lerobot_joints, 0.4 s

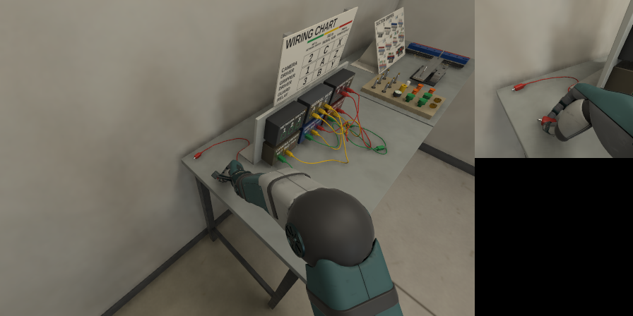R joints -71 47 95 -12 50, 247 669 19, -32 49 -81, 83 55 0, 1, tips 15 35 124, 16 56 124, 7 45 63. Torso joints 598. Base. Head 53 49. Camera -13 235 698, 40 52 -75, 79 -61 0
{"j1.pos": -71.4, "j2.pos": 47.2, "j3.pos": 94.8, "j4.pos": -11.8, "j5.pos": 50.3, "grip.pos": 1, "thumb_x.pos": 15.5, "thumb_y.pos": 34.5, "thumb_z.pos": 123.6, "index_x.pos": 16.3, "index_y.pos": 56.0, "index_z.pos": 124.5, "middle_x.pos": 6.9, "middle_y.pos": 44.5, "middle_z.pos": 62.6, "t1.pos": 598.3, "forward.pos": 0.0, "left.pos": 0.0, "turn_left.pos": 0.0, "pan.pos": 52.6, "tilt.pos": 48.7}

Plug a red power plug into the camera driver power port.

{"j1.pos": -71.2, "j2.pos": 47.5, "j3.pos": 98.6, "j4.pos": -20.5, "j5.pos": 56.9, "grip.pos": 0, "thumb_x.pos": 17.1, "thumb_y.pos": 39.4, "thumb_z.pos": 121.9, "index_x.pos": 17.0, "index_y.pos": 51.2, "index_z.pos": 122.9, "middle_x.pos": 6.9, "middle_y.pos": 44.6, "middle_z.pos": 62.6, "t1.pos": 598.2, "forward.pos": 0.1, "left.pos": 0.0, "turn_left.pos": 0.0, "pan.pos": 52.6, "tilt.pos": 48.6}
